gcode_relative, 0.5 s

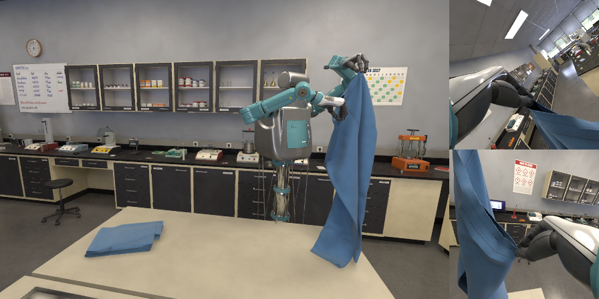R 523 -198 759, -3 62 -78, 90 35 25, 0, tips 15 37 125, 21 50 125, 4 48 125. L 503 -29 982, 60 -21 -77, -75 18 -64, 0, tips 16 -40 126, 23 -50 126, 6 -52 126. Base. Camera 1112 -1147 778, -85 49 -18, 49 87 1

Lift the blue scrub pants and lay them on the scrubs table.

T1 G91 G1 X34.2 Y5.6 Z34.0 A-3.9 B-8.3 C-1.7 S0.0
T2 G91 G1 X-7.1 Y27.2 Z3.6 A-0.8 B0.1 C3.7 S0.4
